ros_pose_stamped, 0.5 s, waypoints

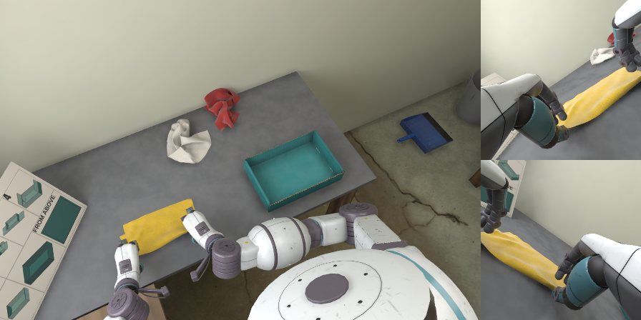R 629 70 783, 41 2 -91, 91 3 41, 16, tips 21 40 153, 30 76 155, 6 76 154. L 643 274 783, 41 -7 -91, -90 15 -42, 12, tips 21 -42 153, 30 -74 155, 6 -74 155. Base. Camera 112 144 2007, 46 -24 -85, -51 -86 -4
right_pose: {position: {x: 0.6288, y: 0.0699, z: 0.7831}, orientation: {x: 0.681, y: 0.702, z: 0.153, w: 0.145}}
right_gripper: {position: 0.0158}
right_thumb: {thumb_x: 0.0211, thumb_y: 0.0399, thumb_z: 0.1533}
right_index: {index_x: 0.0297, index_y: 0.0761, index_z: 0.1546}
right_middle: {middle_x: 0.0058, middle_y: 0.0761, middle_z: 0.1540}
left_pose: {position: {x: 0.6426, y: 0.2736, z: 0.7825}, orientation: {x: -0.630, y: 0.747, z: -0.163, w: 0.138}}
left_gripper: {position: 0.0122}
left_thumb: {thumb_x: 0.0214, thumb_y: -0.0417, thumb_z: 0.1534}
left_index: {index_x: 0.0298, index_y: -0.0744, index_z: 0.1547}
left_middle: {middle_x: 0.0060, middle_y: -0.0744, middle_z: 0.1546}
base: {forward: 0.0000, left: 0.0000, turn_left: 0.000}

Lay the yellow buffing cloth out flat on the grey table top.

right_pose: {position: {x: 0.6619, y: 0.0626, z: 0.8228}, orientation: {x: 0.666, y: 0.738, z: 0.076, w: 0.073}}
right_gripper: {position: 0.0265}
right_thumb: {thumb_x: 0.0210, thumb_y: 0.0347, thumb_z: 0.1533}
right_index: {index_x: 0.0297, index_y: 0.0815, index_z: 0.1546}
right_middle: {middle_x: 0.0058, middle_y: 0.0814, middle_z: 0.1542}
left_pose: {position: {x: 0.6775, y: 0.2711, z: 0.8232}, orientation: {x: -0.633, y: 0.767, z: -0.080, w: 0.066}}
left_gripper: {position: 0.0225}
left_thumb: {thumb_x: 0.0213, thumb_y: -0.0368, thumb_z: 0.1534}
left_index: {index_x: 0.0299, index_y: -0.0791, index_z: 0.1546}
left_middle: {middle_x: 0.0060, middle_y: -0.0794, middle_z: 0.1546}
